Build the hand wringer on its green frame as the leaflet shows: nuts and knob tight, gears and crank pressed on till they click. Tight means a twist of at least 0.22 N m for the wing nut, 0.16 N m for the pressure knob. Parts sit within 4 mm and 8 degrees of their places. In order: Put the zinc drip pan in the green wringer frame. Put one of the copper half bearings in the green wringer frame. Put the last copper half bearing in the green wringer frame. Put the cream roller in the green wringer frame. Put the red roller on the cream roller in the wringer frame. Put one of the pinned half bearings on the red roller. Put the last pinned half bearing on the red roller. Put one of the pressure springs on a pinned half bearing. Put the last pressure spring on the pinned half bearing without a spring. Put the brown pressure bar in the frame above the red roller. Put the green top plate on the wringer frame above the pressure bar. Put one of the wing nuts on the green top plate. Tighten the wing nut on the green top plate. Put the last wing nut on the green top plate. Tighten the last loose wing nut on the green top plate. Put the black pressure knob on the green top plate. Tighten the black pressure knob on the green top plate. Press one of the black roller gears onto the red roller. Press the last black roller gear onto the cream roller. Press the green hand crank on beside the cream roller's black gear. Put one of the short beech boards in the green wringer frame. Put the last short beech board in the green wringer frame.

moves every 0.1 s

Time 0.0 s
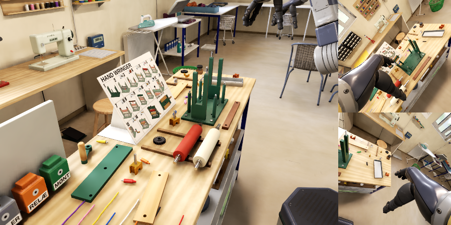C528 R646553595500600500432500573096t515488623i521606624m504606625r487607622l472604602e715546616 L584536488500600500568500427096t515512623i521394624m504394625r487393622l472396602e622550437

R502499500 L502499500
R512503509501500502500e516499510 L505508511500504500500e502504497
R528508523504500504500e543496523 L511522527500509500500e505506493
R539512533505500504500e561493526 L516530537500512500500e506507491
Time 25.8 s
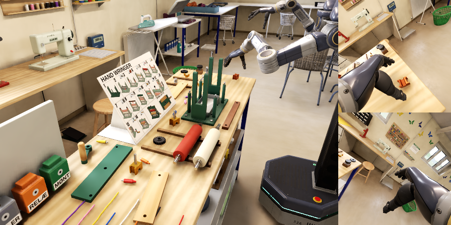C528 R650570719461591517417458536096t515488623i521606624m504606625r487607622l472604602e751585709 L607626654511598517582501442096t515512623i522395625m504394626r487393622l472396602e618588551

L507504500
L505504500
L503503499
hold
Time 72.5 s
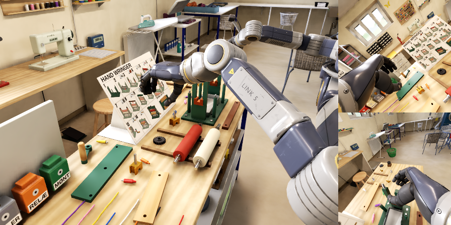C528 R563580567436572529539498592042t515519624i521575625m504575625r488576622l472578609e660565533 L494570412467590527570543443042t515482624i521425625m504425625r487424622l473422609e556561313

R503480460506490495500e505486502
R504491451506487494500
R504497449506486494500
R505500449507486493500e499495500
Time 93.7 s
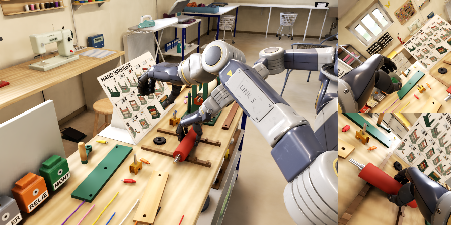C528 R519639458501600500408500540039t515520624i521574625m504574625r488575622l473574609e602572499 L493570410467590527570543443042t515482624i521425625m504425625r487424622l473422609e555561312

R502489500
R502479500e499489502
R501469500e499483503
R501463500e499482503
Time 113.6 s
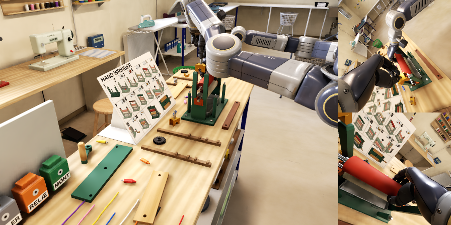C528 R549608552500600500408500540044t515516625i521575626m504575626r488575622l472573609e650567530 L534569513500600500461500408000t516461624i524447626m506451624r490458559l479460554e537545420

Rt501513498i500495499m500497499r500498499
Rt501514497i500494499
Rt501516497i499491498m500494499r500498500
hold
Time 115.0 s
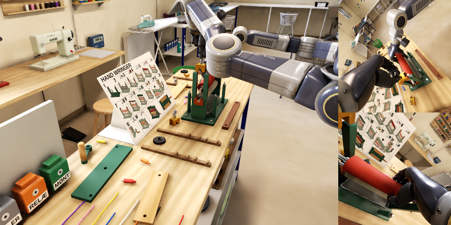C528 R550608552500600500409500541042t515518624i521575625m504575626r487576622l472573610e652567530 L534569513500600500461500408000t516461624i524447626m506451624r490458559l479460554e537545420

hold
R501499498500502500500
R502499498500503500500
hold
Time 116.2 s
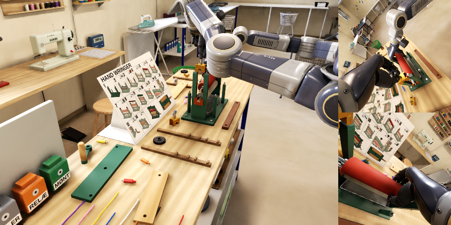C528 R551608551500600500410500544042t514517624i521574625m504575626r487577622l472574610e652567530 L534570513500600500457499410000t516461624i524447626m506451624r490458559l479460554e538545421

L503501498501506500500
L502501498501505500500
hold
hold
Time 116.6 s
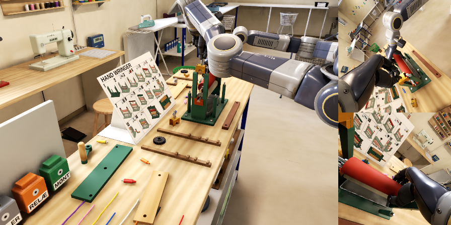C528 R551608551500600500410500544042t514517624i521574625m504575626r487577622l473574610e652567530 L534571513500600500452500412000t516461624i524447626m506451624r490458559l479460554e539545422

L501498497500500500500
hold
L501499498
Rt505516497l499499500 L501501498
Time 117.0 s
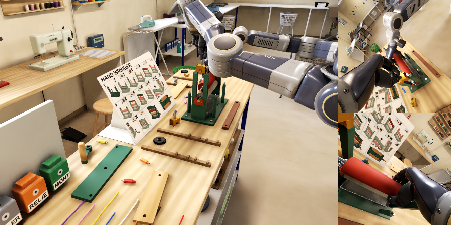C528 R551608551500600500410500544042t514517624i521574625m504575626r487577622l472574610e652567530 L534571513500600500452500412000t516461624i524447626m506451624r490458559l479460554e539545422

L501503497
L501503497
L501503497
hold
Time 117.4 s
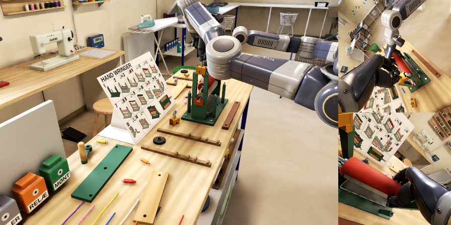C528 R551608551500600500410500544042t514517624i521574625m504575626r487577622l472574610e652567530 L534572513500600500452500412000t516461624i524447626m506451624r490458559l479460554e538547421

hold
hold
hold
hold
L502499498
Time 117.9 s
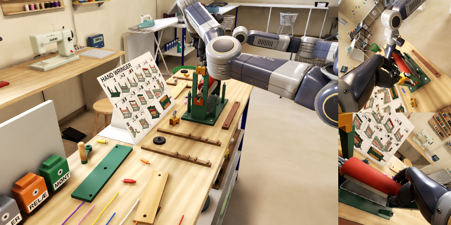C528 R551608551500600500410500544042t514517624i521574625m504575626r487577622l472574610e652567530 L534572513500600500452500412000t516461624i524447626m506451624r490458559l479460554e538547421

hold
hold
hold
Rt506516498 L500505498500497499500
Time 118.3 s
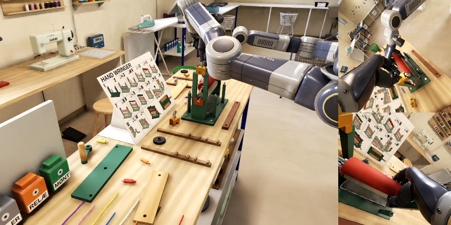C528 R551608551500600500410500544042t514517624i521574625m504575626r487577622l472574610e652567530 L534573513500600500452500412000t516461624i524447626m506451624r490458559l479460554e538547421

L499513498500494499500
L499522497500496500500e493511493
L499529497
L500529498
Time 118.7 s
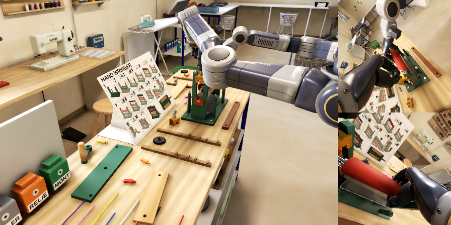C528 R551608551500600500410500544042t515517625i521574625m504575626r487577622l472574610e652567530 L534584513501600500457500410000t515461624i524447626m506451624r490458559l479460554e535552418

L501525498
L501517498
L502510498
L502507498
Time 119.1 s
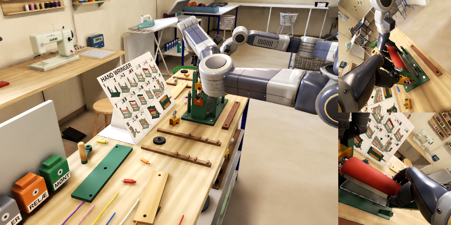C528 R551608551500600500410500544042t515517625i521574625m504575626r487577622l472574610e652567530 L534591513501600500457500410000t515461624i524448625m506451624r490458559l479460554e534557417

L502508497
L502507497
hold
L502500497
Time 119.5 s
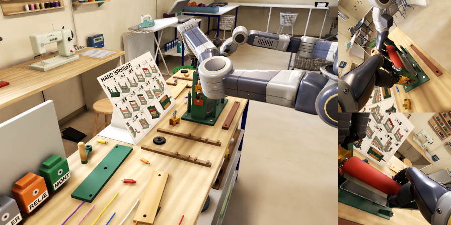C528 R551608552500600500410500544042t516517625i521574625m504575626r487576622l472574610e652567530 L534593513501600500457500410000t515461624i524448625m506451624r490458559l479460554e534559417

hold
Rt504512498i499494499m500496499l500499500 L502500497t500496499i499503499m500501500
Rt501504500i500498500m500499500r500499500 Lt500499500i500501500
Rt500499500i500501500m500501500r500501500l500501500 L502499498t500501500i500499500m500499500
Rt500498500i500502500m500502500r500503500l500503500 Lt500502500i500498500m500498500
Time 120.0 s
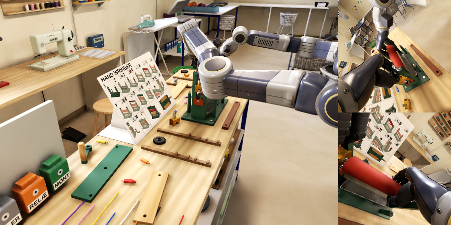C528 R551608551500600500410500544044t515516625i521575626m504576626r487577622l472574610e652567530 L534593513501600500457500410000t515462624i524447626m506451625r490458559l479460554e534559417

R501498499t500497500i500503500m500503500r500504500l500504500 L503497498t500503500i500496500m500496500
R501487499t501496500i500504500m500504500r500504500l500505500 L503485498t500504500i500495500m500495500
R501474499t500490500i500512500m500511500r500510500l500511500 L502473498t500510500i500486500m500483500r500500502l500500502
R502468500i500510500m500509500r500508500l501509500 L502468498t500508500i501486499l500500503
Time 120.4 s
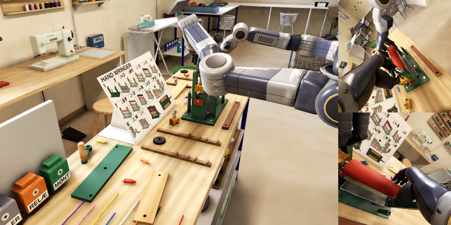C528 R551602552500600500411500545056t516511625i521582626m504582626r487583622l472582610e652564530 L534587513501600500457500410010t515467624i524440625m506443624r490458560l478460554e534556418

R504467504t500495500i500506500e496481501 L501470497i500490499m500490501l500500503
R506466511l500502500 L500481498i499499500r500500502
R507468514l500503499 Ll500500502
R505481509 L500500499500500499500r500500502
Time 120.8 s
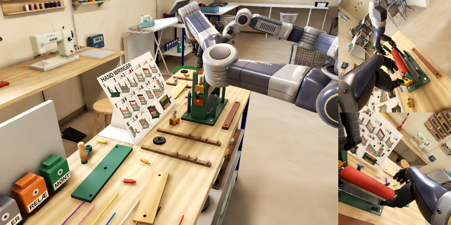C528 R553588556500600500411500545067t515506625i521588626m504588626r487588622l473589609e652557531 L534579513501600500457500410025t515473624i524432625m506433625r490458562l478460557e536551419

R502493502m500499500 L500500498r500500502
Li500501500l500501501
Rl499503499
Lr500501501l501501501
hold
Lr500501501
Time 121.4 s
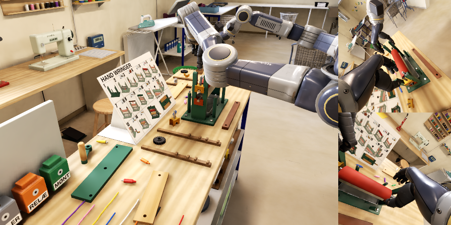C528 R554587557500600500411500545066t515506625i521588626m504587626r487588622l474586610e652556531 L534579513501600500457500410024t515473624i523434625m506433625r490459565l479461560e536552419

L500500498r500501501
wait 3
Ri500501500
Rt500496500i500505500m501503500r500493499
Rt500489500i501510500m501509500r501472489l501484501
Rt500484499i502515499m502515500r502455466l505459487
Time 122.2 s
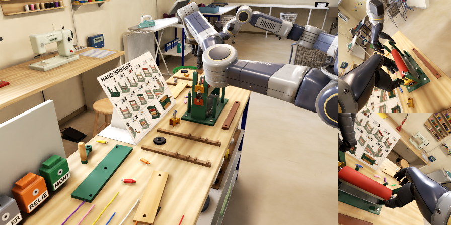C528 R554587557500600500411500545081t515498625i522596626m505593626r488568616l474576611e652556531 L534579513501600500457500410024t515473624i523434625m506433625r490460566l479461560e536552419

Rt500486498i502510499m502515499r502463450l506453462
Ri502507498m501510499r502482461l503473451
Ri501503499r501497482l500494466
Rm500502500l499502486
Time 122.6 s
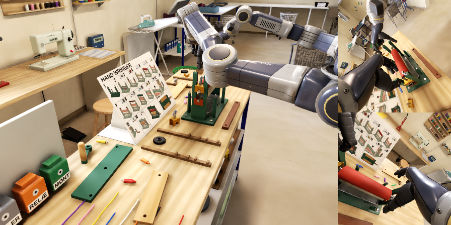C528 R554587557500600500411500545096t515488623i524606624m506606625r490540570l478538562e652556531 L534579513501600500457500410024t515473624i523434625m506433625r490460566l479461560e536552419

Rr500500498l500501497
Rr500500496l501501498e495503500
Re492514499 Le501497502
Re489520498
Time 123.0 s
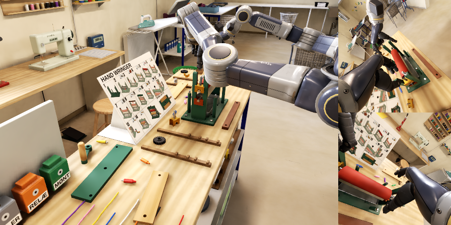C528 R554586557500600500411500545096t515487623i524606624m506606625r490540567l479539560e651559530 L534579513501600500457500410024t515473624i523434625m506433625r490460566l479461560e536551419

R500499498e487523496
Re486522495
Re488515496
L500500498
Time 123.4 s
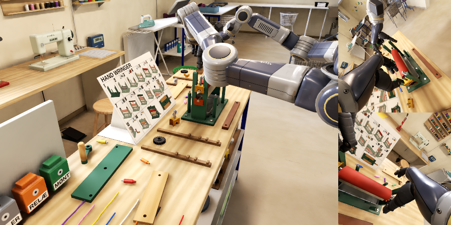C528 R553587557500600500411500545096t515487623i524606624m506606625r490540567l479539560e646568529 L534579513501600500457500410024t515473624i523434625m506433625r490460566l479461560e536551419

R500499499
hold
hold
R500485496t500503501i500496501m500497500 L500486496500499500500
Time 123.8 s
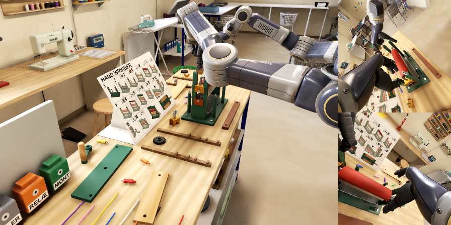C528 R553586557500600500411500545096t515488623i524606624m506606625r490540567l479539560e646568529 L534579513501600500457500410024t515473624i523434625m506433625r490460566l479461560e536551419

R500472491t500511501i500485501m500489500 L498474492501497501500
R498474477t500512501i500485501m500488500 L493479479503493501500
R495483463t500512500i500488500m500488500 L488491465504489501500e473504456
R492487454t500512500i500488500m500488500 L484497456505486501500
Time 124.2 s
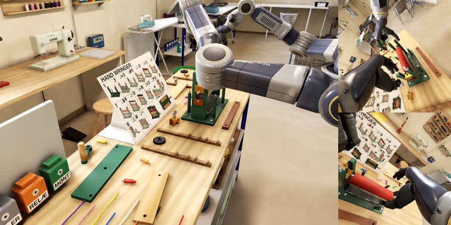C528 R552576546500600500411500545073t515502624i524589625m506592625r490540567l479539560e644563529 L530571503499600504469504405024t515473624i523434625m506433625r490460566l479461560e529549408

R491487450t500513500i500488500m500488500 L483499453506484501500
R491488450500501500500t500514500i500488500m500488500 L483499453506484501500
R489488450500502500500t500512500i500488500m500488500 L484499453505484501500e490508444
R485490451500503500500t500510500i500489500m500488500e474488492 L484499453505483501500e494507445
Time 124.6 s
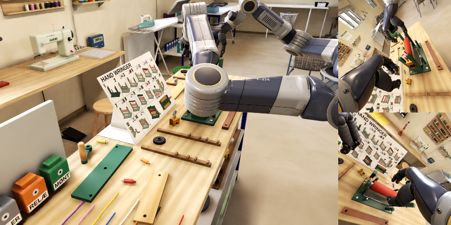C528 R547572524500600501412499547042t515518624i524573625m506576625r490540567l479539560e637561527 L522572482495599512494512401024t515473624i523434625m506433625r490460566l479461560e521553382

R480492452500505500500t500509500i500495500m500489500e471484488 L484498453505483501500e499507446
R475494454500508500500t500504500i500497500m500495500e464484484 L484498454506484501500e502508449
R471498457500511500500t500503500m500496500e459487478 L483501453506484501500e507509451
R467502461500512500500t500499500m500499500e459488474 L483499454505484501500
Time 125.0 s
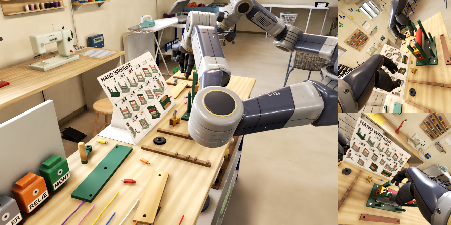C528 R535570504500600501419499559029t515524624i524568625m506568625r490540567l479539560e622555520 L514571462489597520519522404024t515473624i523434625m506433625r490460566l479461560e523557358

R465509466500512500500t500505499i499497499m500497499r500501499l500500499 L483498454505484502500
R466521476500510500500t500503500i500499500m500499500l500499500 L484499454505483502500
R469533488500507500500t500505499i500498499m500498499r500500499 L485499455505483501500
R475541501500504501500t500509498i500496499m500496499r500500497l500500498 L485498456505484501500
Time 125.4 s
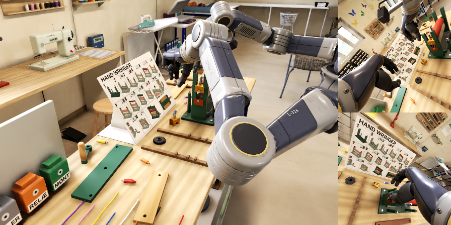C528 R519581495501600501428500569023t516528624i524566625m506566625r490540566l479539560e608555508 L505570441481595525542531415024t515473624i523434625m506433625r490460566l479461560e531562338

R481545510500502501500t499499500i500501500m500501500r500500501l500501500e495520494 L484499456505484501500e524512465
R484547515r500500501l500500501e498520496 L484499456505483502500e526510466
R485547516i500503501e498522495 L485498455505483502500
R486546515t500498501e497522493 L485498455506484501500
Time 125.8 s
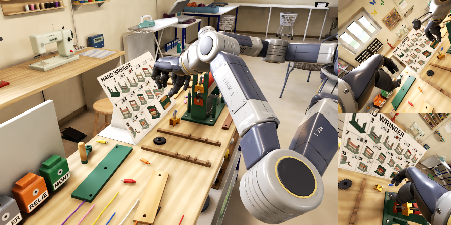C528 R511602501501600501429500570025t515527624i524567625m506567625r490540566l479539560e605564505 L498570421472592527562539431024t515473624i523434625m506433625r490460566l479461560e543568323

R486543514e497518492 L484499455506484501500
R490534512 L488499467503488501500
R495521508 L496499486501494501500
R498511506
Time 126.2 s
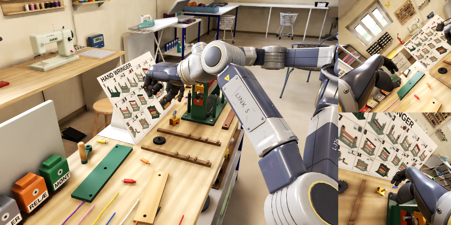C528 R507614505501600501428500570026t515526625i524567625m506567625r490540566l479539560e604570502 L493570410467590527570543443024t515473624i523434625m506433625r490460566l479461560e551573316

R499507504
R500506502
R500505501
R500503501
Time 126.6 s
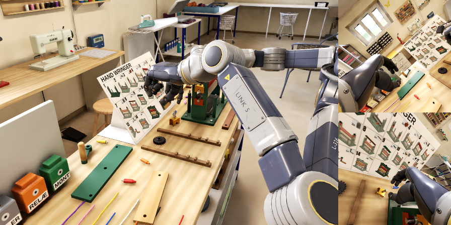C528 R506617506500600501428500570026t515526625i524567625m506567625r490540566l479539560e603571501 L493570410467590527570543443024t515473624i523434625m506433625r490460566l479461560e551573316

R501503500
hold
hold
hold
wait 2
